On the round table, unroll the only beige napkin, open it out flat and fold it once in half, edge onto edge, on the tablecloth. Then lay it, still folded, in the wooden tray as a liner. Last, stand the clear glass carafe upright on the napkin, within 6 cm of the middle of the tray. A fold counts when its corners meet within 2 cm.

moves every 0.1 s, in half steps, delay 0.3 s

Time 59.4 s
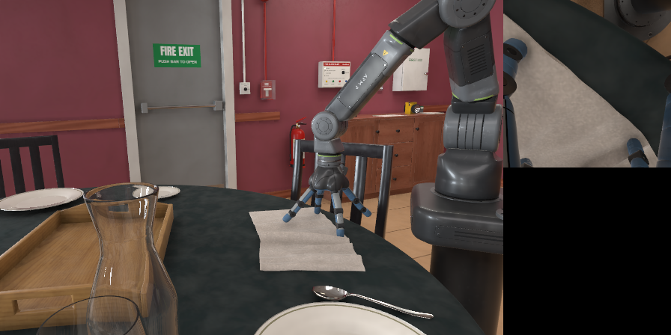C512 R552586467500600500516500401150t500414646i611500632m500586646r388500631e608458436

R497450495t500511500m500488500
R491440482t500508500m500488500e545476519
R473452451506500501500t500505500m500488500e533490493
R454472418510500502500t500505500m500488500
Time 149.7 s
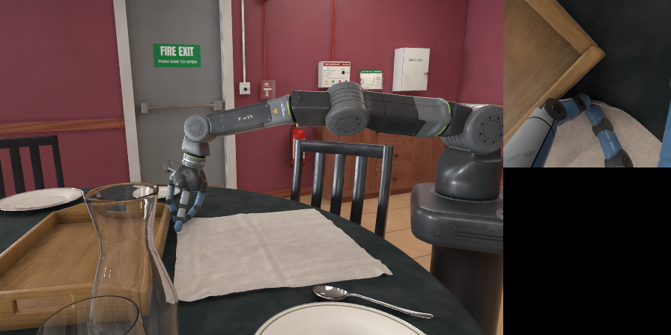C512 R453585474471596495595529515000t500494649i614500630m500508649r386500629e560514461

Rt500532476i492500506m499456463r506500505
Ri493500505m499456464r506500505
Rt500531477i493500505r506500505
Ri493500504r507500505
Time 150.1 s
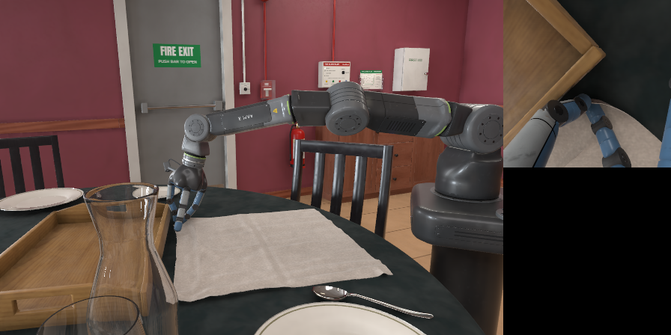C512 R453585474471596495594529515000t500495649i612500632m501507650r389500632e560514461

R500502500i493500504
R504490503i493500504
R511474506i493500504r504500502
R523458510i493500504m493460466r504500503
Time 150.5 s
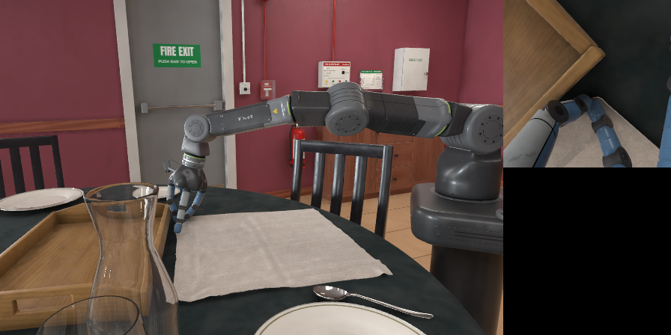C512 R453585474472596495595529515000t500496648i602500638m505505649r396500638e560514461

R536448518t500517486i494500503m489473475r505500503
R544446519t500513490i496500502m489481483r503500502
R545448519m489481484r499500499e529422480
R536462516t500485508i502500499m489517510
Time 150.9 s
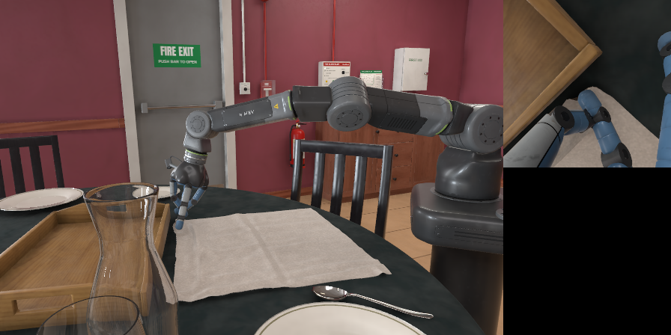C512 R454582475471596495594529515000t500511639i594500643m511487637r401500641e561509459

Ri512500493r493500495
Ri517500490r490500493
Ri517500489r489500492
Rt500490505i512500492r490500493
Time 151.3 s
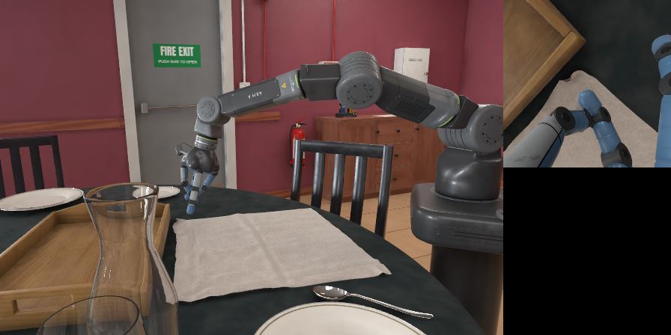C512 R462573478471596495594530515000t500510640i591500645m511489639r402500642e565496455

R500500500i507500494r493500494
Ri504500496r495500496
Ri503500498
Rt500492505m489510506
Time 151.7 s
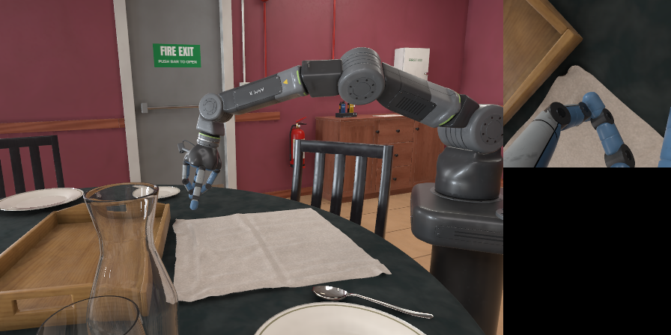C512 R462573479471596495594529515000t500505642i609500634m511493641r391500634e566495455

Rt500492504m489509505
hold
Rt500494503m489507504
Rt500501500i496500503m489498499r502500502
Rt500503499i494500505m489495497r504500503
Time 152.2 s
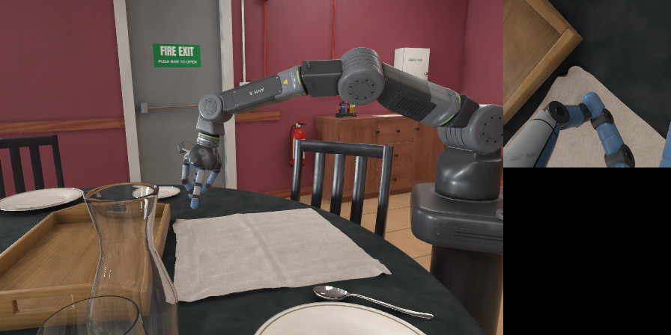C512 R462572479471596495595529515000t500505641i614500630m511492639r386500630e566495455

Rt500501499i494500505m489496498r505500504
Rt500493504i494500504m489507505
Rt500488507i499500500m489513509
Rt500489507i504500497m489513508r498500499
Ri506500495r497500497
Ri505500496r496500497
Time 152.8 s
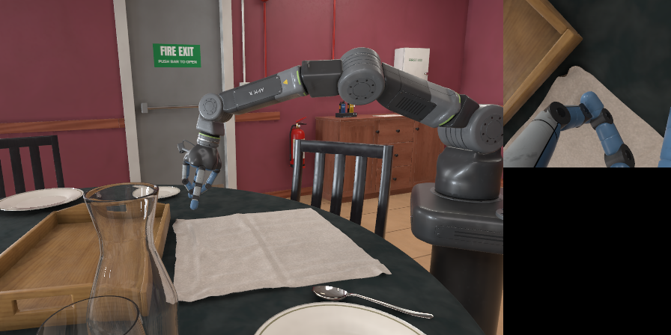C512 R462573479471596495595529515000t500507640i607500635m511491638r391500633e566495455

Ri503500497r497500497
Ri503500498
Rt500493504m489508505r499500499
Rt500496502i499500501m489504503r500500501
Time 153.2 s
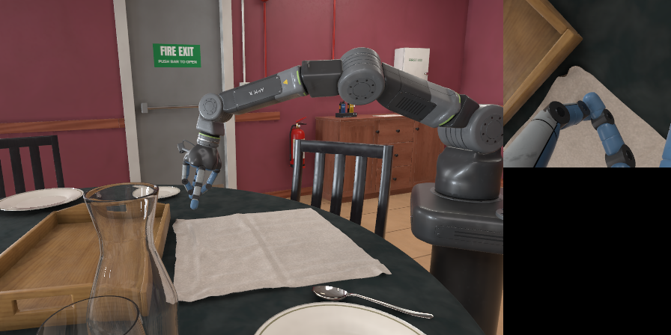C512 R462573479471596495595529515000t500505642i611500631m511494640r388500631e566495455

Rm489503502r502500502
Rt500498501i497500502m489500501r504500504
Rt500500499i495500504m489497499
Rt500501499i494500505m489497498r502500501
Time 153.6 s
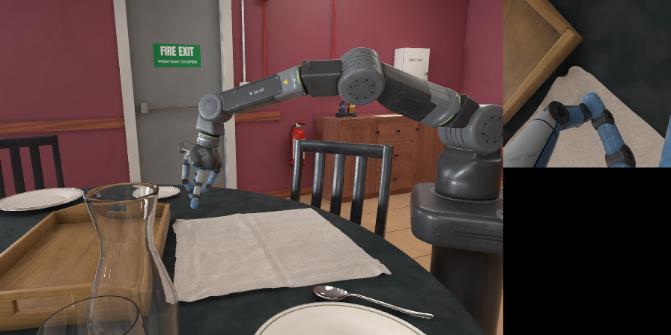C512 R462572479471596495595529515000t500505642i613500630m511493640r386500629e566495455

Rt500499501m489500501r501500501
Rt500500501i495500504m489499500r502500501
Rt500498502m489501502r504500503
Rt500490506i501500499m489512508r501500500
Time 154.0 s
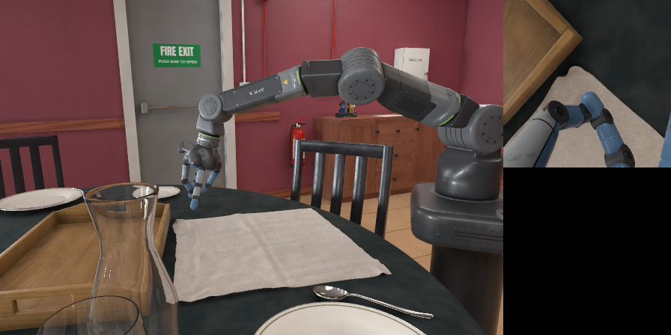C512 R462572479471596495595529515000t500506640i608500634m511491638r391500634e566495455

Ri505500496r497500498
Ri507500494r495500496
R497504495t500490505m494511506r496500497
R488512486500500498500t500487505i504500497m494514506r498500498
